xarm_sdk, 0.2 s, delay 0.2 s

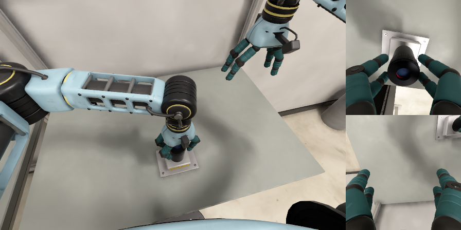R 463 -261 278, 0 0 -100, -5 100 0, 112, tips 19 -66 131, 19 66 131, -19 66 131, -19 -66 131. L 321 -41 113, -1 0 -100, 31 -95 0, 50, tips 19 33 131, 19 -33 131, -19 -33 131, -19 33 131. Base. Camera 127 -9 556, 58 -6 -81, -10 -100 0
right.set_servo_cartesian([462.6, -261.1, 277.7, 179.8, 0.1, -176.9])
right.set_gripper_position(850)
right.move_thumb(18.6, -65.9, 131.2)
right.move_index(18.6, 65.7, 131.2)
right.move_middle(-18.6, 65.7, 131.2)
right.move_ring(-18.6, -65.7, 131.2)
left.set_servo_cartesian([321.4, -41.0, 113.1, -179.9, 0.3, 17.8])
left.set_gripper_position(378)
left.move_thumb(18.9, 32.7, 131.1)
left.move_index(18.6, -33.2, 131.4)
left.move_middle(-18.6, -33.2, 130.7)
left.move_ring(-18.6, 33.3, 130.6)
base.move(0.0, 0.0, 0.0)

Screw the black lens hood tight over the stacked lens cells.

right.set_servo_cartesian([462.7, -261.1, 277.6, 179.9, 0.1, -176.9])
left.set_servo_cartesian([321.5, -41.2, 113.2, -180.0, 0.1, 81.8])
left.set_gripper_position(379)
left.move_index(18.6, -33.1, 131.4)
left.move_middle(-18.6, -33.5, 130.7)
left.move_ring(-18.6, 33.6, 130.7)
base.move(-0.1, 0.1, 0.0)
